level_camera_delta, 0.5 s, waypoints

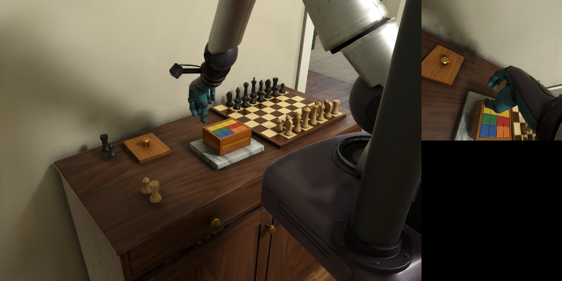R -33 429 872, 0 100 1, -37 0 93, 32, tips 15 23 124, 24 70 125, 7 70 126, -10 40 66, -22 39 59. Base. Camera 537, 0 51 86, 100 1 0

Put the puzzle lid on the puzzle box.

R345518486499559500504t500497500i500502500m500503500r500500500l500500500 B500500500
